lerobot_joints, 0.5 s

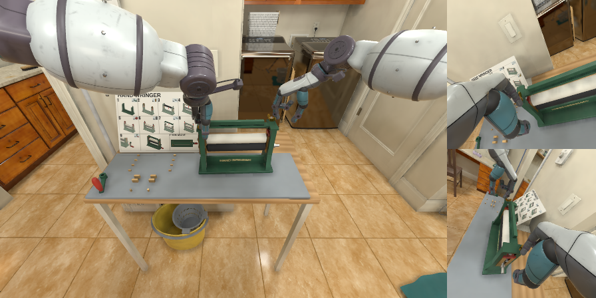R joints 129 54 -102 81 121 -59 -41, 825 -295 260, 0 0 -100, 48 88 0, 24, tips 21 27 153, 22 89 155, 9 54 93. L joints 143 28 -116 107 70 -72 96, 760 23 259, 1 0 -100, -98 -22 0, 23, tips 21 -28 153, 22 -88 155, 9 -55 92. Torso joints 443. Base. Head -4 38. Camera 220 -7 591, 79 -6 -62, -8 -100 0
{"right_j1.pos": 128.8, "right_j2.pos": 53.5, "right_j3.pos": -101.5, "right_j4.pos": 81.3, "right_j5.pos": 120.6, "right_j6.pos": -59.4, "right_j7.pos": -40.8, "right_grip.pos": 20, "right_thumb_x.pos": 21.3, "right_thumb_y.pos": 27.3, "right_thumb_z.pos": 152.8, "right_index_x.pos": 22.0, "right_index_y.pos": 88.9, "right_index_z.pos": 154.6, "right_middle_x.pos": 8.9, "right_middle_y.pos": 54.1, "right_middle_z.pos": 92.6, "left_j1.pos": 143.0, "left_j2.pos": 28.2, "left_j3.pos": -115.6, "left_j4.pos": 107.3, "left_j5.pos": 69.9, "left_j6.pos": -71.8, "left_j7.pos": 96.3, "left_grip.pos": 20, "left_thumb_x.pos": 21.4, "left_thumb_y.pos": -27.6, "left_thumb_z.pos": 153.1, "left_index_x.pos": 22.2, "left_index_y.pos": -87.9, "left_index_z.pos": 154.9, "left_middle_x.pos": 8.7, "left_middle_y.pos": -54.9, "left_middle_z.pos": 92.4, "t1.pos": 443.1, "forward.pos": 0.0, "left.pos": 0.0, "turn_left.pos": 0.0, "pan.pos": -4.4, "tilt.pos": 38.0}

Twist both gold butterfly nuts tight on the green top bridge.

{"right_j1.pos": 128.4, "right_j2.pos": 51.5, "right_j3.pos": -101.2, "right_j4.pos": 82.7, "right_j5.pos": 119.2, "right_j6.pos": -57.9, "right_j7.pos": -37.4, "right_grip.pos": 19, "right_thumb_x.pos": 21.4, "right_thumb_y.pos": 27.9, "right_thumb_z.pos": 152.7, "right_index_x.pos": 22.3, "right_index_y.pos": 87.2, "right_index_z.pos": 155.5, "right_middle_x.pos": 8.8, "right_middle_y.pos": 54.1, "right_middle_z.pos": 92.7, "left_j1.pos": 142.1, "left_j2.pos": 29.5, "left_j3.pos": -115.9, "left_j4.pos": 104.0, "left_j5.pos": 70.1, "left_j6.pos": -70.2, "left_j7.pos": 92.2, "left_grip.pos": 19, "left_thumb_x.pos": 21.9, "left_thumb_y.pos": -27.9, "left_thumb_z.pos": 153.1, "left_index_x.pos": 21.7, "left_index_y.pos": -87.7, "left_index_z.pos": 154.8, "left_middle_x.pos": 8.7, "left_middle_y.pos": -54.9, "left_middle_z.pos": 92.5, "t1.pos": 443.3, "forward.pos": 0.0, "left.pos": 0.0, "turn_left.pos": 0.0, "pan.pos": -4.3, "tilt.pos": 38.0}
